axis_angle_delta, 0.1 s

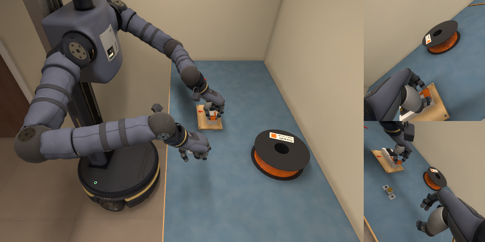R 514 -399 123, 0 0 -100, 87 50 0, 32, tips 15 23 124, 24 71 126, 7 70 126, -10 40 66, -21 39 59. L 578 -134 67, 0 -1 -100, -99 -14 0, 8, tips 15 -31 124, 15 -62 125, 7 -45 63, -10 -43 56, -22 -42 51. Base. Camera 533 -863 729, -9 72 -69, 99 13 1

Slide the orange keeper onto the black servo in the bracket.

right position: 0.0 0.0 0.0; thumb: 0.0 -0.1 0.0; index: 0.0 0.0 0.0; middle: 0.0 0.0 0.0; ring: 0.0 0.0 0.0; little: 0.0 0.0 0.0
left position: 0.0 0.2 0.0; rotation: -0.50 -0.16 -0.85 0.1; gripper: 0.0; thumb: 0.2 -1.9 -0.7; index: 0.3 1.7 -0.6; middle: 0.0 0.0 0.0; ring: 0.0 0.0 0.0; little: 0.1 0.1 0.1
base: 0.0 0.0 0.0
